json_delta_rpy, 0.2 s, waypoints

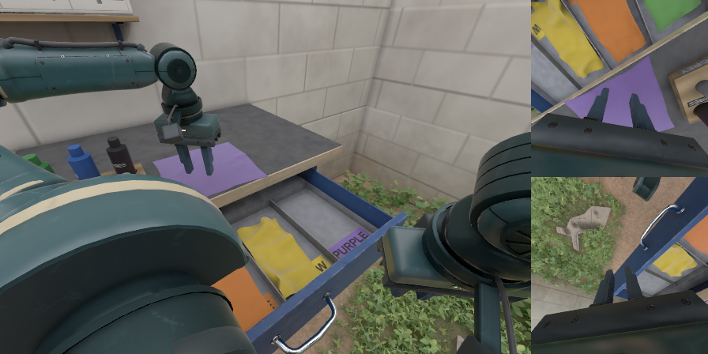R 324 93 905, 26 16 -95, -70 72 -7, 19. L 208 502 920, 8 7 -99, -71 71 0, 37. Base. Head 54 34. Camera 81 72 1185, 48 67 -56, 81 -58 0

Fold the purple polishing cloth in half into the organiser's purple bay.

{"right": {"position": {"x": 0.0, "y": 0.0, "z": -0.1}}, "left": {"position": {"x": 0.0, "y": 0.1, "z": -0.1}}, "base": {"forward": 0.0, "left": -0.2, "turn_left": 0.5}}
